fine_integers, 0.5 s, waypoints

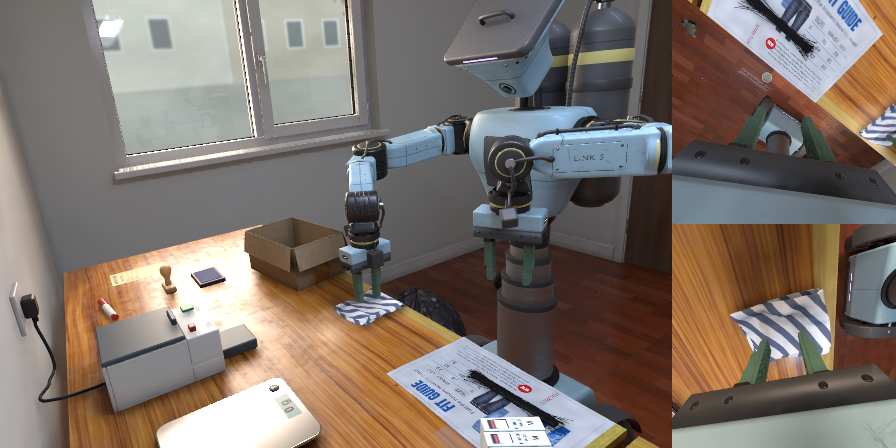R 531 -31 45, 1 0 -100, -100 -7 -1, 39. L 428 272 162, -1 0 -100, 41 -91 -1, 50. Camera 1046 757 510, -47 -83 -30, -85 52 -9
53060,-3144,4475,-22970,21317,-118,3937,42813,27175,16155,-30644,-6648,213,5050

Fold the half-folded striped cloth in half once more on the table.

52334,-4383,4505,-23371,20996,-110,1638,42814,27199,16144,-30643,-6646,213,5050
